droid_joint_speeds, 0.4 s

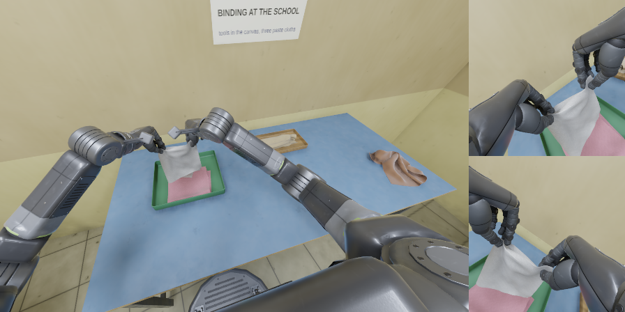R joints 51 15 -45 103 23 -79 46, 545 10 273, 20 25 -95, 95 18 25, 0, tips 14 40 124, 23 52 126, 5 56 124, -12 57 121, -27 50 110. L joints 50 36 -42 109 40 -70 42, 543 118 273, 20 -26 -95, -95 20 -25, 1, tips 13 -39 124, 21 -52 126, 4 -57 124, -12 -59 121, -27 -49 109. Torso joints 380. Base. Camera 71 -21 673, 66 -19 -73, -27 -96 0

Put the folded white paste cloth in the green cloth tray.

[-0.01, 0.01, 0.00, 0.07, -0.02, -0.05, 0.02, 1.00, 0.000, 0.000, 0.000, 0.000, 0.000, 0.000, 0.000, 0.000, 0.000, 0.000, 0.000, 0.000, 0.000, 0.000, 0.000, -0.01, 0.03, 0.01, 0.07, 0.01, -0.03, 0.03, 1.00, 0.000, 0.000, 0.000, 0.000, 0.000, 0.000, 0.000, 0.000, 0.000, 0.000, 0.000, 0.000, 0.000, 0.000, 0.000, 0.000, 0.000, 0.000, 0.000]
